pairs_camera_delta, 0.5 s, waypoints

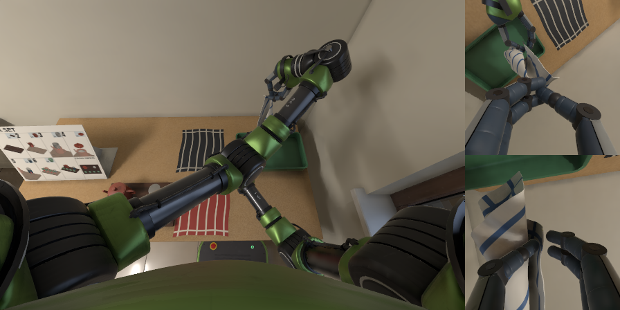R 104 -92 868, 10 -72 68, -100 -9 4, 9, tips 0 -13 146, 12 13 147, -12 14 147. L 143 -222 662, -26 26 93, -72 -69 -1, 0, tips 0 0 140, 12 -4 144, -12 -1 143. Base. Camera 1655, 0 -48 -88

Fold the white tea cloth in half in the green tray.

R: position x=+0 y=+0 z=+0 grip=-9 thumb thumb_x=+0 thumb_y=+11 thumb_z=+0 index index_x=+0 index_y=-9 index_z=+0 middle middle_x=+0 middle_y=-9 middle_z=+0 | L: position x=+0 y=+0 z=+0 grip=+1 thumb thumb_x=+0 thumb_y=-16 thumb_z=-10 index index_x=+0 index_y=+18 index_z=-10 middle middle_x=+0 middle_y=+13 middle_z=-8 | base forward=+0 left=+0 turn_left=+0.0
